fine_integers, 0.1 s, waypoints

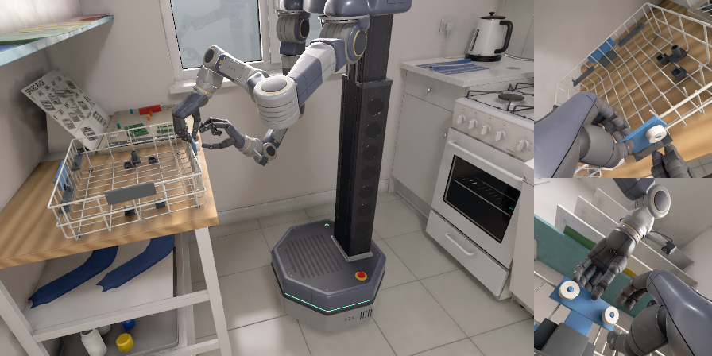R 475 52 924, 100 9 -1, 1 0 100, 38, tips 15 20 124, 24 73 125, 6 73 125, -10 40 66, -21 39 59. L 517 98 954, 0 0 -100, -99 -12 0, 2, tips 15 -39 124, 20 -55 125, 4 -55 125, -12 -54 122, -28 -53 109. Base. Camera 496 1066 1328, -18 -85 -50, -97 24 -6
47479,5163,92374,11639,12843,12721,3805,1478,2004,12418,2397,7306,12514,635,7313,12526,-1002,4004,6580,-2142,3881,5939,51694,9779,95355,23451,-20862,14,152,1514,-3855,12419,2039,-5525,12512,402,-5489,12499,-1245,-5410,12174,-2767,-5276,10923,0,0,0

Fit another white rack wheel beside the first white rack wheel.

47479,5162,92382,11658,12813,12689,3788,1458,2004,12407,2392,7254,12510,632,7323,12525,-1005,3993,6580,-2124,3876,5936,51722,9721,95585,23471,-20837,15,83,1624,-5163,11969,2011,-4929,12301,458,-5013,12303,-1217,-5046,12003,-2766,-5360,10917,19,-20,-3
